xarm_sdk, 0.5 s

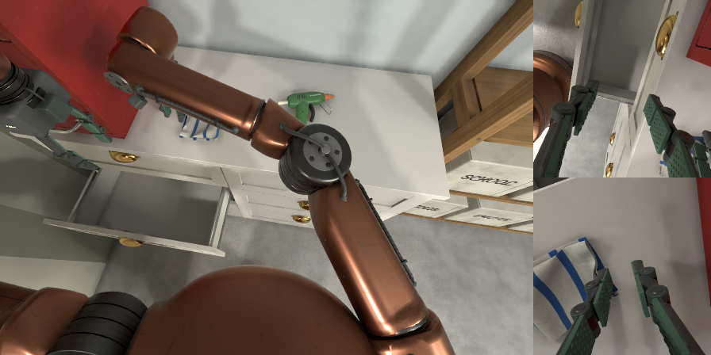R 660 342 55, 12 25 -96, 7 96 26, 28. L 473 433 141, 0 0 -100, 100 -2 0, 60. Camera 282 10 587, 38 6 -92, 16 -99 0
right.set_servo_cartesian([659.9, 341.6, 54.9, 164.8, 5.5, 174.2])
right.set_gripper_position(171)
left.set_servo_cartesian([473.2, 432.7, 140.5, -179.9, 0.1, 89.0])
left.set_gripper_position(371)

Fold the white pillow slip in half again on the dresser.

right.set_servo_cartesian([657.7, 311.3, 63.9, 170.3, -6.0, 129.8])
right.set_gripper_position(392)
left.set_servo_cartesian([473.4, 432.6, 140.4, -179.9, 0.1, 89.0])
